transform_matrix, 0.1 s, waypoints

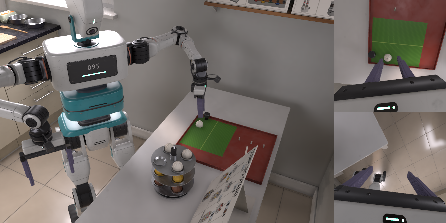R 408 -251 938, 0 0 -100, 1 -100 0, 128. L 225 496 888, 7 8 -99, 78 -63 0, 51. Base. Camera 1292 -236 1758, -74 37 -56, 44 90 2
right matrix: 1.000 0.008 -0.002 0.408 0.008 -1.000 0.002 -0.251 -0.002 -0.002 -1.000 0.938; gripper: 0.128
left matrix: 0.623 0.779 0.068 0.225 0.775 -0.627 0.083 0.496 0.107 0.001 -0.994 0.888; gripper: 0.051
base: 0.000 0.000 0.000

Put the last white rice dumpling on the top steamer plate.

right matrix: 1.000 -0.001 -0.001 0.408 -0.001 -1.000 0.000 -0.251 -0.001 0.000 -1.000 0.939
left matrix: 0.636 0.768 0.072 0.213 0.764 -0.640 0.080 0.506 0.108 0.004 -0.994 0.851; gripper: 0.052
